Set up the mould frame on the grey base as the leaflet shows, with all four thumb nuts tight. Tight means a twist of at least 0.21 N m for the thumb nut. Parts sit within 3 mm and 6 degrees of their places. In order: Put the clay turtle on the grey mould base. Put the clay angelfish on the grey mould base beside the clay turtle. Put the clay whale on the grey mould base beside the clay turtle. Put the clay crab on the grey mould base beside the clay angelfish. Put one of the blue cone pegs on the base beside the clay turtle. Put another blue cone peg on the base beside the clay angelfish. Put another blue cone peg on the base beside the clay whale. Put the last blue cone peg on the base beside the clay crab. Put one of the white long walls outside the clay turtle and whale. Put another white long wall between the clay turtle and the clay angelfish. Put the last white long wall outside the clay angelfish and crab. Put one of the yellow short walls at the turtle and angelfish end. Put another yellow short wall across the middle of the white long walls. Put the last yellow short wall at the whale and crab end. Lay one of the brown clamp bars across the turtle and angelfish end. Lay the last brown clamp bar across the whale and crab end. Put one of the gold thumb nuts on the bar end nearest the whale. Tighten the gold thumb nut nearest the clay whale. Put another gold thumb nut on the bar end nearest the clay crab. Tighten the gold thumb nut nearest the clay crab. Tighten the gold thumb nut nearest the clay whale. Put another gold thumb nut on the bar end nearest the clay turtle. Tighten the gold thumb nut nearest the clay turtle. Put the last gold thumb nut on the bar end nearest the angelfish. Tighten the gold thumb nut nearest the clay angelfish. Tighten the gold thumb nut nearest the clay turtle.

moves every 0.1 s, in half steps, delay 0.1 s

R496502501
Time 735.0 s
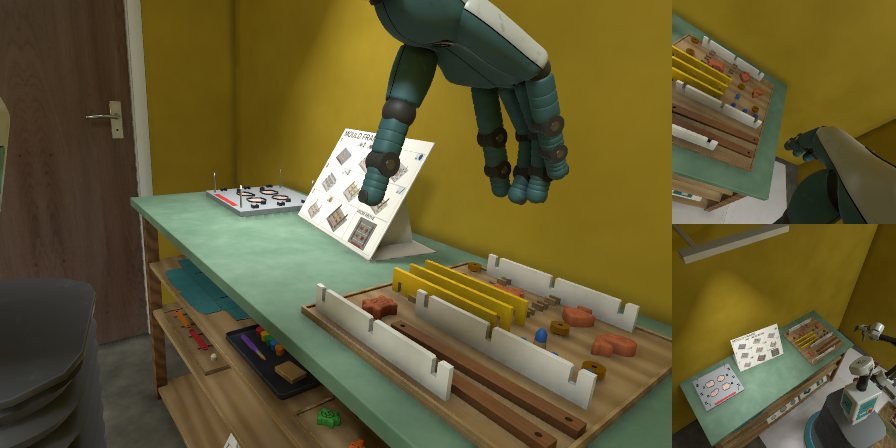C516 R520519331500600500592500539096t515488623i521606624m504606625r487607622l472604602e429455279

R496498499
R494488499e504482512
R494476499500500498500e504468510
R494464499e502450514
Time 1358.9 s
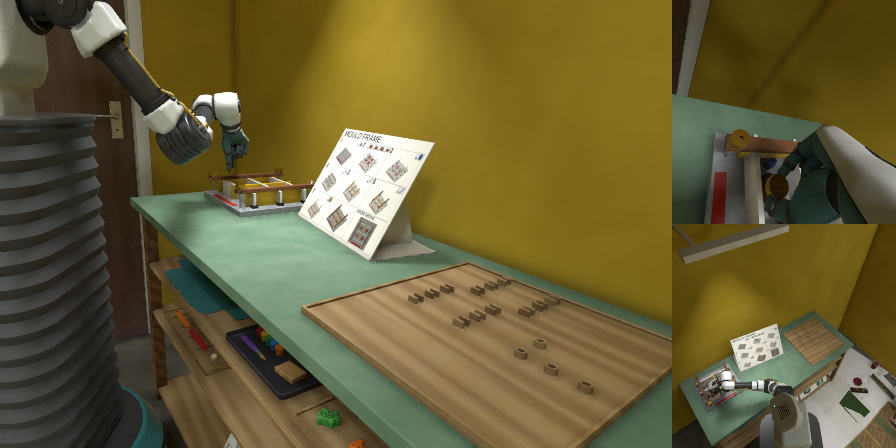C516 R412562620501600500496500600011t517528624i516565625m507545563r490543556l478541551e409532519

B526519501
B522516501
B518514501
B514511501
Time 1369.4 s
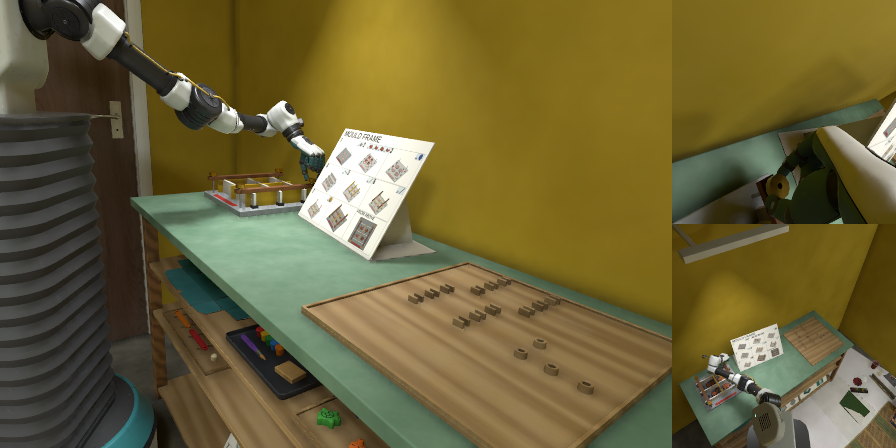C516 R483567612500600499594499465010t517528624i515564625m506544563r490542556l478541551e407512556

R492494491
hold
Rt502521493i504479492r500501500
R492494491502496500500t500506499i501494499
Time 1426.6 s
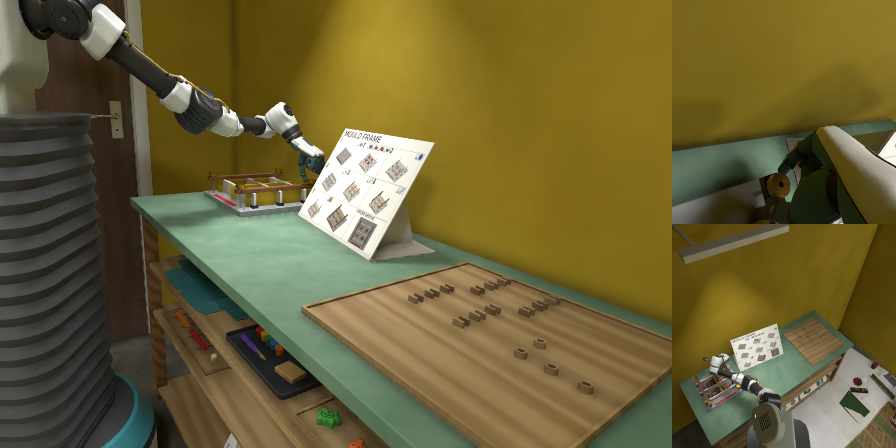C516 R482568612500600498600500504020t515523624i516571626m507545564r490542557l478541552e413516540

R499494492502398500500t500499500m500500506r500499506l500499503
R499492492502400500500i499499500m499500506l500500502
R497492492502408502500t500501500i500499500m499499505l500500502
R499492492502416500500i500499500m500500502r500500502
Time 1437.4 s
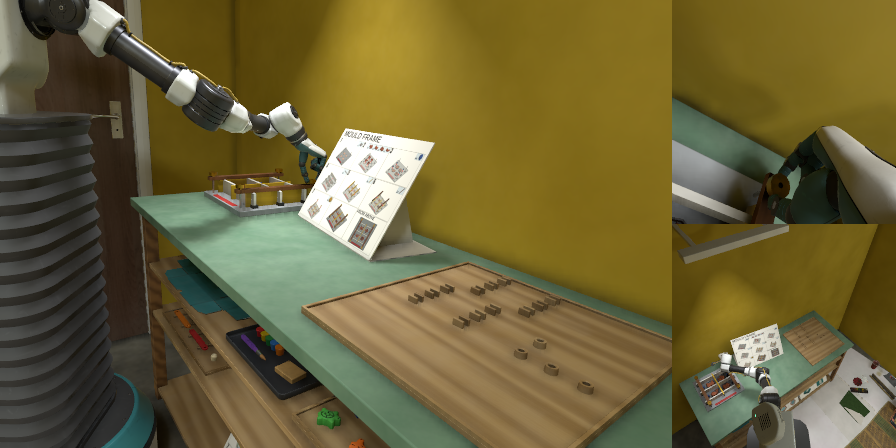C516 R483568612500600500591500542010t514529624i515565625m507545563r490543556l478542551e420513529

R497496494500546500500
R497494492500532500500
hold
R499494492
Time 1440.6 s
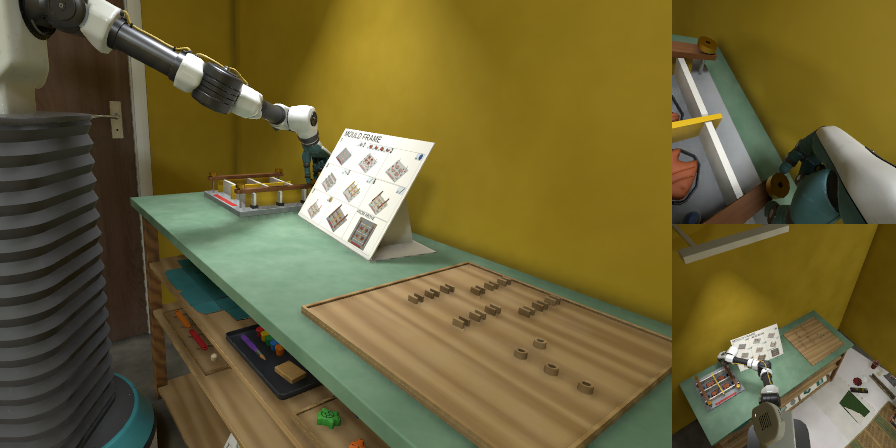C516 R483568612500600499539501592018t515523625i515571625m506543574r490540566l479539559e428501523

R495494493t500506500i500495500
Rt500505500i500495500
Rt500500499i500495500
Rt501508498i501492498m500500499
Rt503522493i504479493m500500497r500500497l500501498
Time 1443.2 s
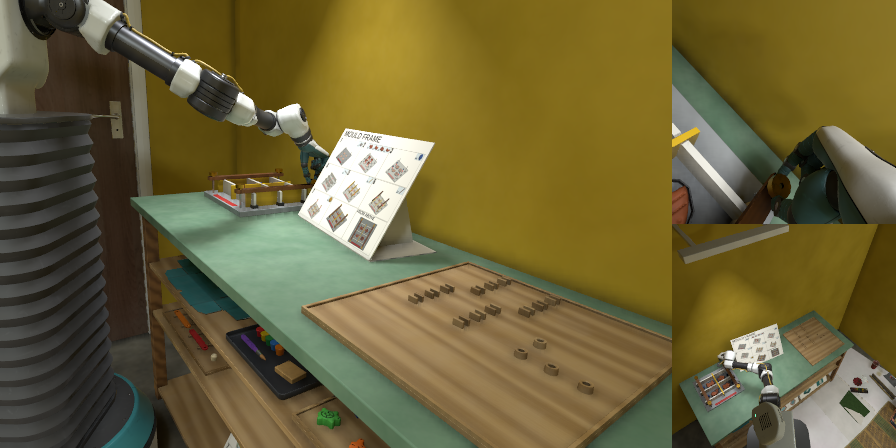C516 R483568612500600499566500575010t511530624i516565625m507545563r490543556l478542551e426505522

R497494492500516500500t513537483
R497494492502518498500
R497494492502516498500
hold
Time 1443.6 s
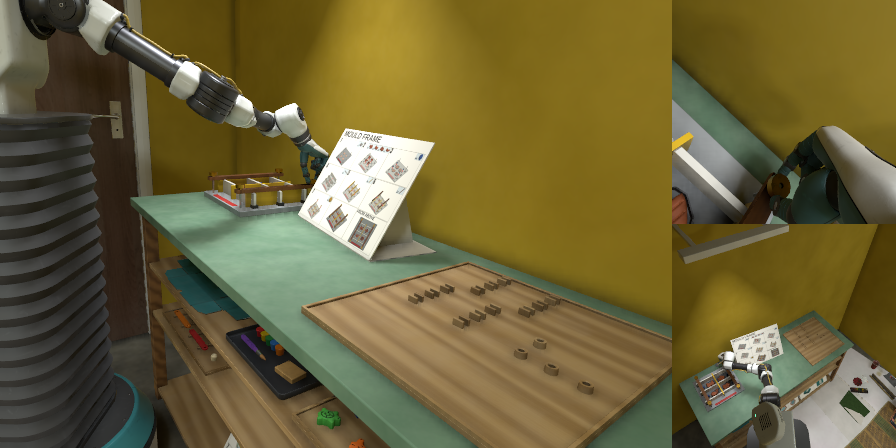C516 R483568612501600500573500568010t512530624i516565625m507545563r490543556l478542551e425507522

R497494492500504500500
hold
hold
R497494492500512500500
R497494494500522500500
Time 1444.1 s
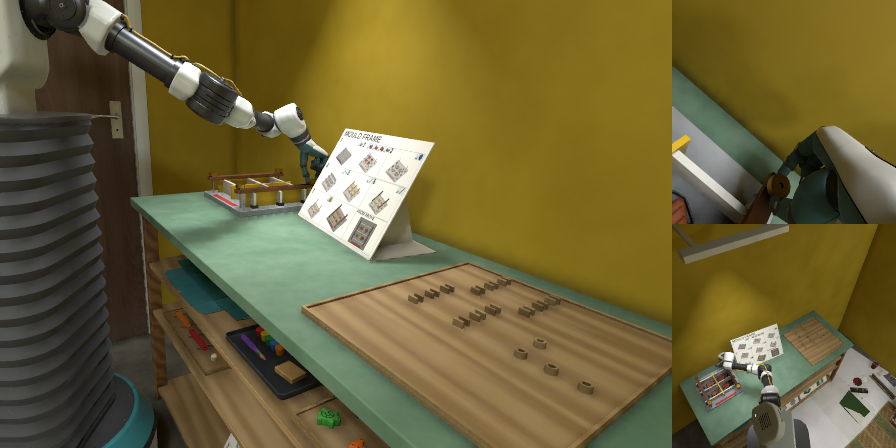C516 R483568612500600499577500564010t512530624i516565625m507545563r490543556l478542551e425507523

R497496494500528500500
R497494494500528500500t513537483i506466484
hold
R497494494502508498500
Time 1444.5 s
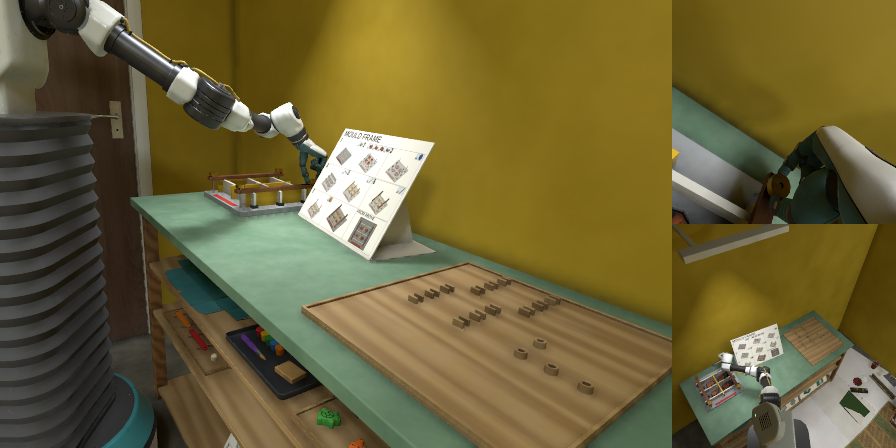C516 R483568612500600499585501553010t513530624i516565625m507545563r490543556l478542551e422510526

hold
hold
R497496494500502500500
hold
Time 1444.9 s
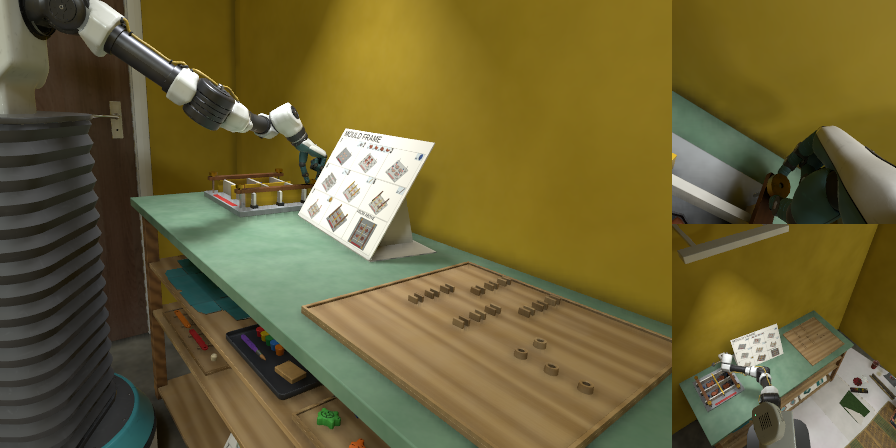C516 R483568612501600499585500552010t513530624i516565625m507545563r490543556l478542551e422511526

hold
R497494494500512500500t514537482i506467484
R497494494500522500500
R497496494500528500500
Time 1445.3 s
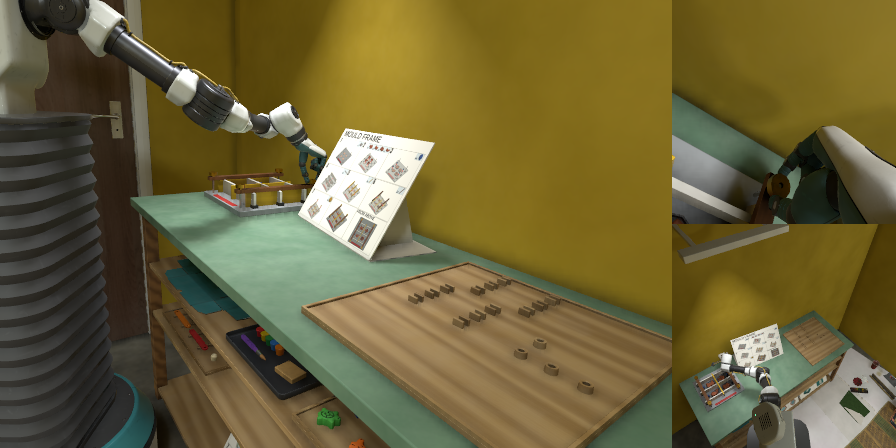C516 R483568612500600499588500547010t513530624i516565625m507545563r490543556l478542551e421512527

R495496495502526500500
R495496495502518500500
hold
hold
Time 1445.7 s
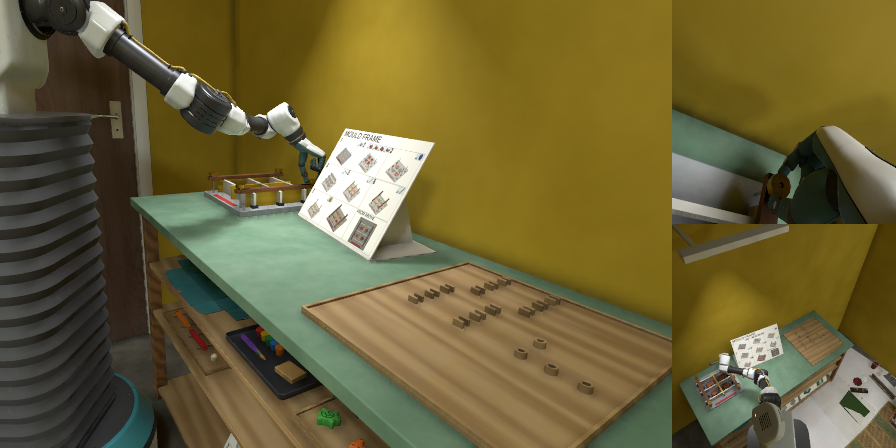C516 R483568612500600499593500537010t514530624i516565625m507545563r490543556l478542551e419513529

R497494492500490500500t511529489i504474490
R498494490500478500500t504510498i501491498
R498494490500470500500t499499500i499501500
R498496490500470498500t499497500i499503500
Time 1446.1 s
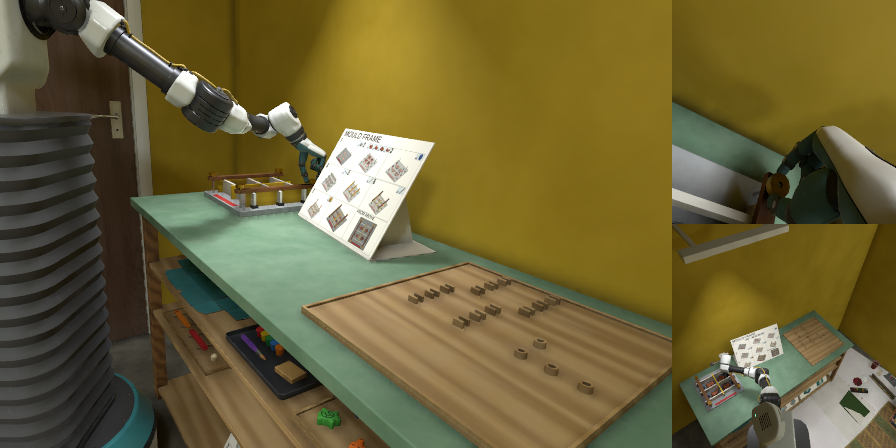C516 R483568612500600499586500551013t514528624i516567626m507545563r490543556l478542551e422511526

R498496490500482498500t499495500i500504500
Rt500492500i500506500m500499505r500500503l501498502
R497494492502500500500t501494500m500498507r500499504l500499503
Rt501498500i499501500m500498507r500498507l501498506
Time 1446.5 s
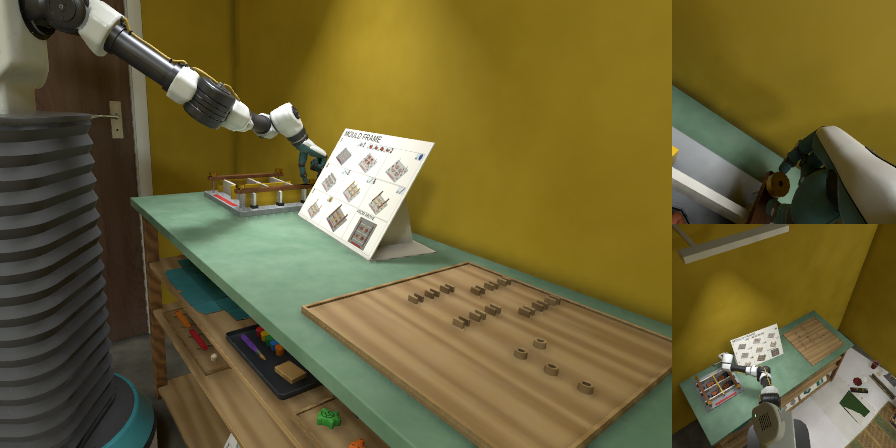C516 R482568612501600499583500555022t514521624i516573626m507544568r490542559l478541554e423510524

Ri499498500m500500506r500499504l500499504
R499494494500500500500r500501503l500500503
Rm500500502r500500502l500500502
Rm500500502r500499503
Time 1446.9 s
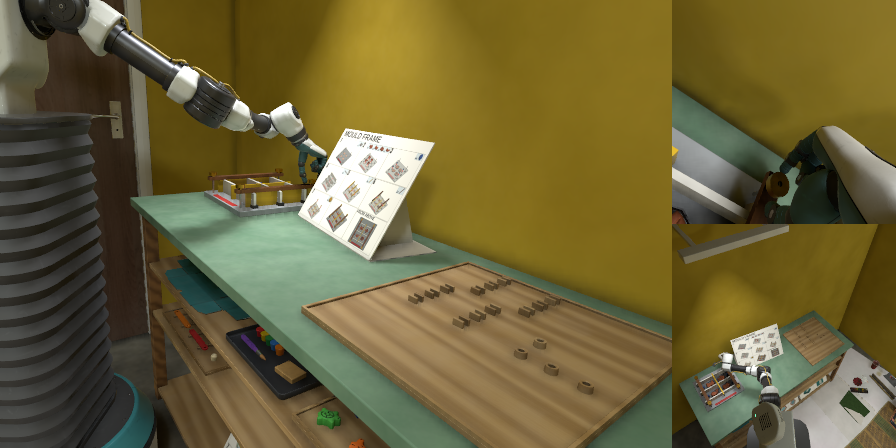C516 R483568612501600499583500555020t515522624i515571626m507544573r490541564l478540558e423509524

R497496492
Rl500500501
hold
R499496492
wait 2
R497496492
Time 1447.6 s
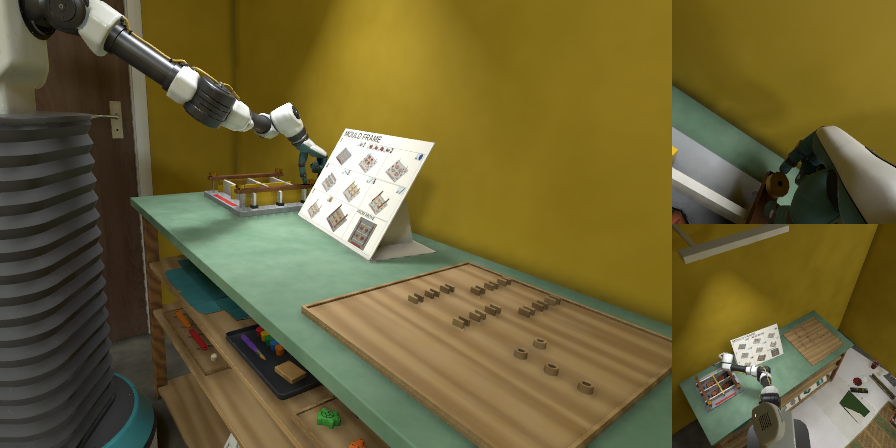C516 R483568612501600499583500555020t515522624i515571626m507544574r490540566l478540559e423509524

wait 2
R497494494500498500500t500505500i500494500
R497494496500496500500
Rt500505500i500493500
R497494494502498500500t500504500i500499499
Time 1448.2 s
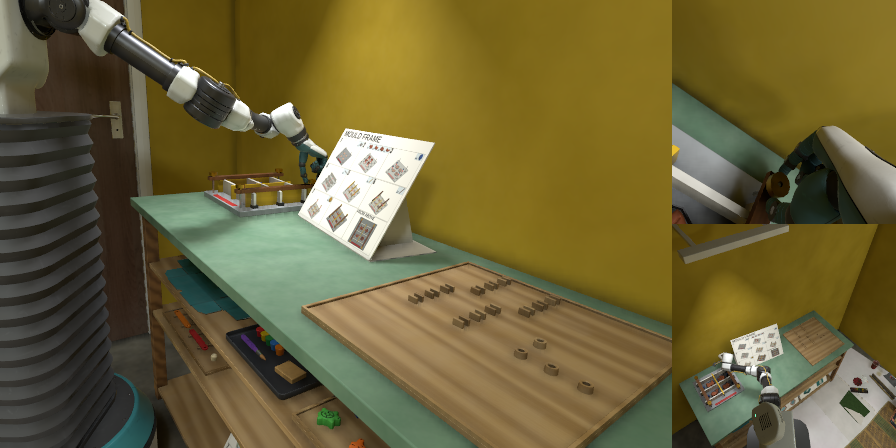C516 R483568612500600499582500557013t515527624i515567626m507544574r490540566l478540559e423509525

Rt500504500
Rt501506498i502489497
Rt502520493i504475492m500500497r500500498l501500498
Rt504532486i507463484r500500497
Rt504535485i507462482m500500497r500500497l501501497
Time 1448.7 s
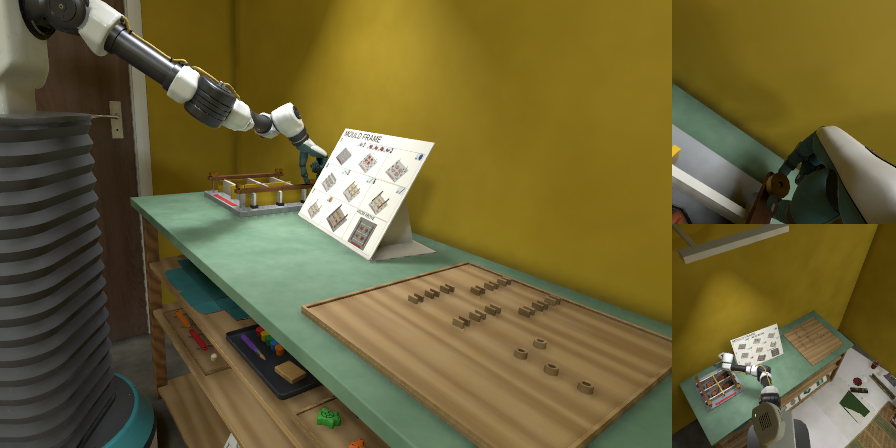C516 R483568612500600499582500557010t515529624i515565625m507544573r490540565l479540558e423509524

Rm500500497r500500497
Rm500500497r500500497l500500498
R497496492500518500500t504535484m500500497r500500497l500500498
R497496494500552500500m500500497r500500497l500500498
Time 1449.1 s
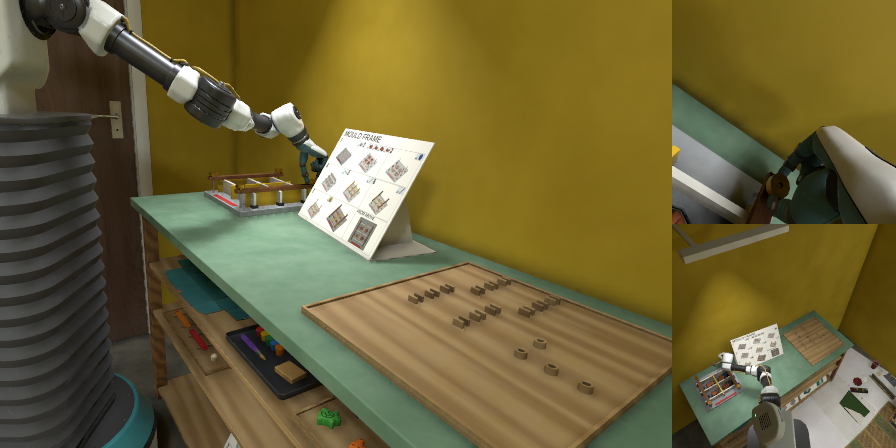C516 R483568612500600499582500557010t515529624i515565625m507544569r490540561l479540555e423510525

R495496495500562500500
R495496495500538498500t506535484m500500497r500501497l500501498
Rt510534485m500500497l500501498
Rt513534485l500501498
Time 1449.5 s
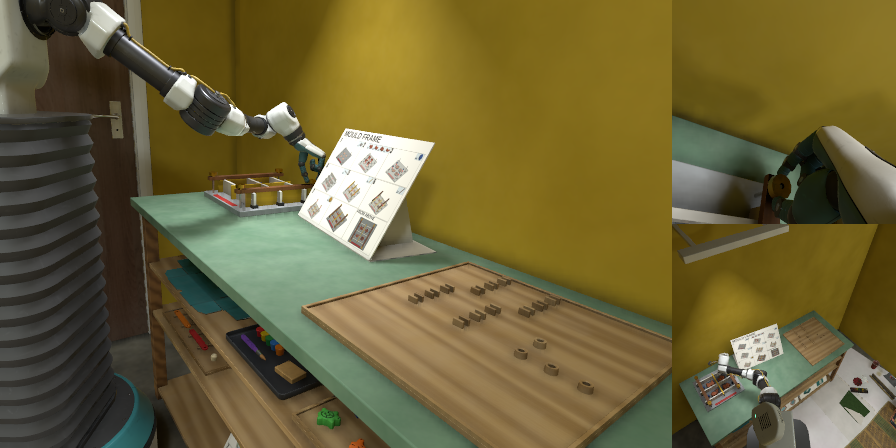C516 R483568613501600499596500530009t509530623i516564625m507544565r490541558l478541553e418514531

Rm500501498r500501499
R496496490500502500500
R496496490500506500500
R497496492500508500500t513535484i506464482r499501499
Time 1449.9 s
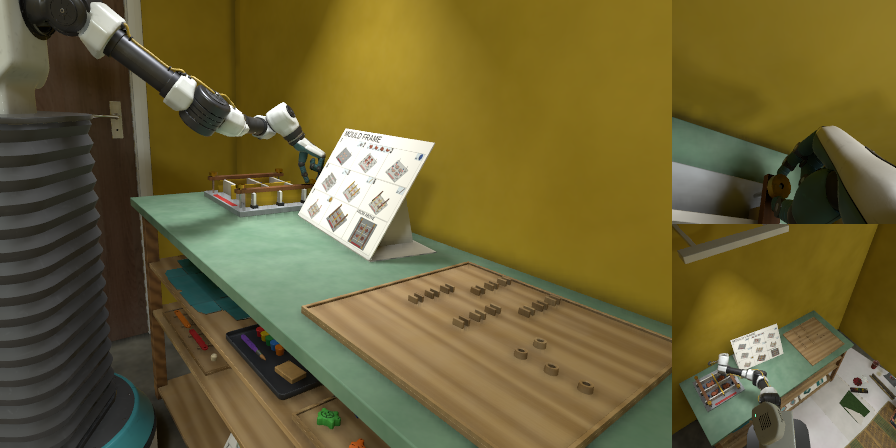C516 R483568613501600500596499528009t510530624i517564625m507545563r490542557l478542551e418515532

R497496492500510500500
R497496492500510500500
R496496490500508500500
Rt515535484i506464483r500501500
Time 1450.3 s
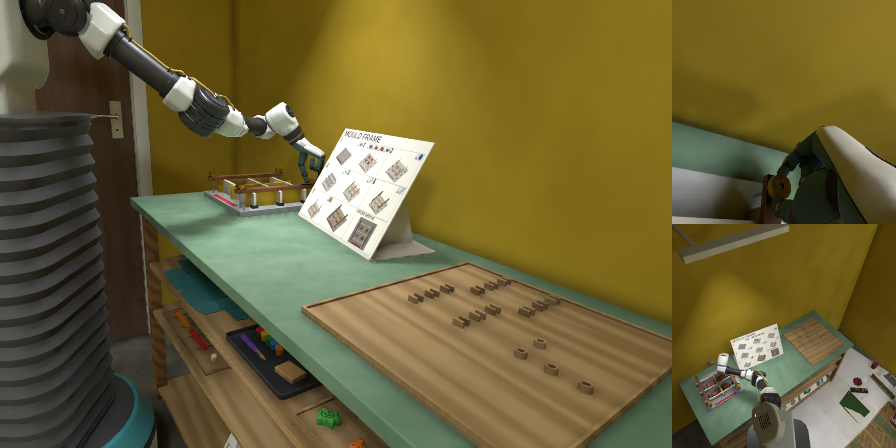C516 R483568613501600500597499524009t509530623i516564625m507545563r490542556l478542551e417515533

hold
hold
R498496490500504500500t516535484
hold
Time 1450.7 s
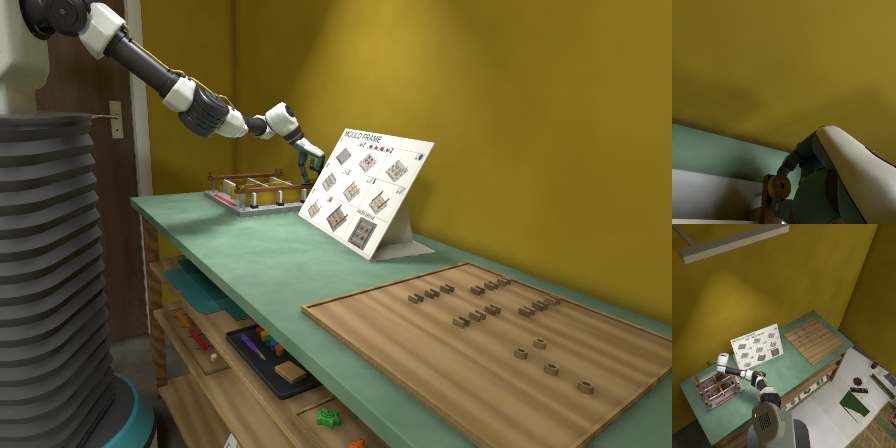C516 R483568613501600500597499523010t510530624i516564626m507545563r490543556l478542551e417515533

R497496492498506500500
Rt516536483
R497496492500504500500
hold
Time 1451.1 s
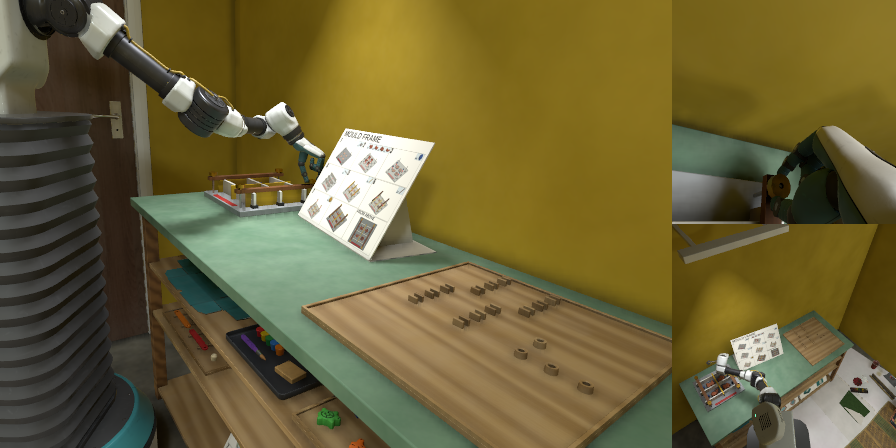C516 R483568612501600499598500521010t511530624i516564626m507545563r490543556l478542551e416515535

hold
R497496492500506500500
R497496492500510500500t516536483i506465483
R497496492500512500500
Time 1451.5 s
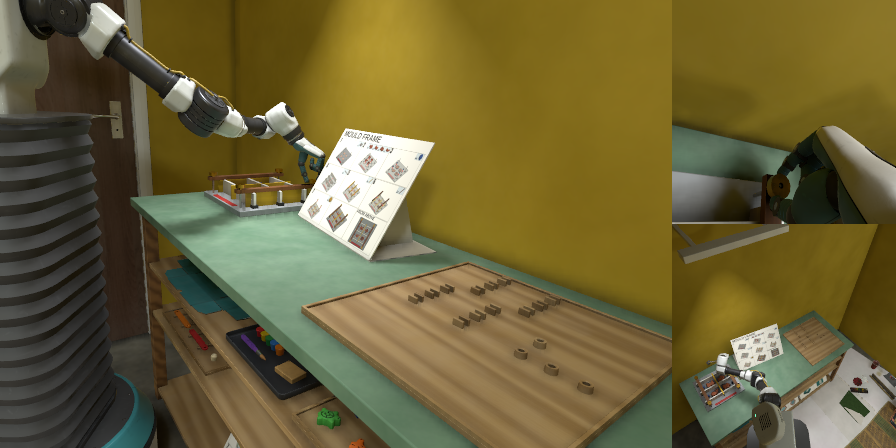C516 R483568612501600499598500519010t512529624i516564626m507545563r490543556l478542551e416516535

R497496492500512500500
hold
hold
Rt512528489i504473489
